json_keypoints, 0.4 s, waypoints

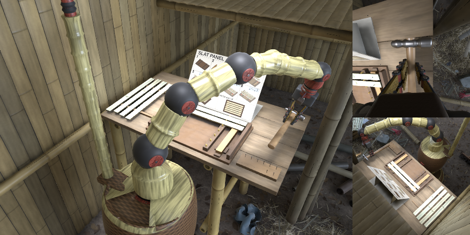R 657 -358 885, 2 21 -98, -6 -98 -21, 22. Base. Camera -522 -485 1713, 66 44 -61, 54 -84 -2
{"arm": {"points": [655.1, -383.3, 1002.5, 658.2, -337.2, 889.8, 655.6, -378.2, 880.8]}, "base": [0.0, 0.0, 0.000]}

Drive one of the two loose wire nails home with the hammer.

{"arm": {"points": [691.1, -380.0, 956.2, 690.6, -368.6, 836.3, 690.7, -389.0, 836.1]}, "base": [-0.1, 0.1, 0.000]}
